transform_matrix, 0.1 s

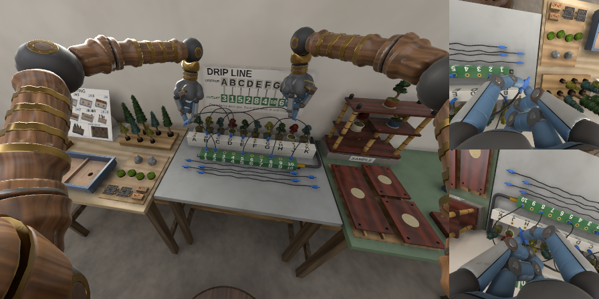R 825 -182 285, -9 -13 -99, 44 88 -16, 0, tips 0 32 123, 9 0 174, 0 -27 67, -19 0 179. L 759 293 255, -20 15 -97, -73 63 25, 0, tips 0 -33 125, 15 0 176, 0 27 67, -13 0 176. Base. Camera 121 14 699, 72 12 -69, 16 -99 0
right matrix: -0.893 0.442 -0.088 0.825 0.450 0.883 -0.134 -0.182 0.018 -0.159 -0.987 0.285; gripper: 0.000; thumb: 0.000 0.032 0.123; index: 0.009 0.000 0.174; middle: 0.000 -0.027 0.067; ring: -0.019 0.000 0.179
left matrix: -0.652 -0.732 -0.197 0.759 -0.758 0.633 0.155 0.293 0.011 0.251 -0.968 0.255; gripper: 0.000; thumb: 0.000 -0.033 0.125; index: 0.015 0.000 0.176; middle: 0.000 0.027 0.067; ring: -0.013 0.000 0.176
base: 0.000 0.000 0.000

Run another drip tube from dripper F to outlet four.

right matrix: -0.840 0.542 -0.012 0.875 0.542 0.840 -0.002 -0.174 0.009 -0.008 -1.000 0.298; thumb: 0.000 0.034 0.120; index: 0.002 0.000 0.170; middle: 0.001 0.008 0.026; ring: -0.012 0.000 0.175
left matrix: -0.470 -0.871 -0.145 0.788 -0.883 0.465 0.068 0.278 0.008 0.160 -0.987 0.266; thumb: 0.000 -0.034 0.120; index: 0.006 0.000 0.171; middle: 0.001 -0.008 0.026; ring: -0.002 0.001 0.170
